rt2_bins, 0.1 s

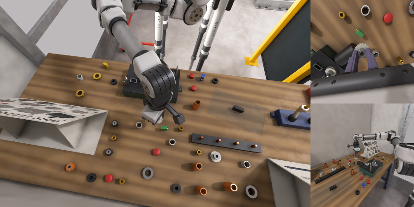R 716 -77 100, 1 0 -100, 92 -39 1, 21. Base. Camera 911 -53 609, -44 -7 -90, -16 99 0

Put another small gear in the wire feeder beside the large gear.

0 113 119 130 128 127 118 229 128 128 128
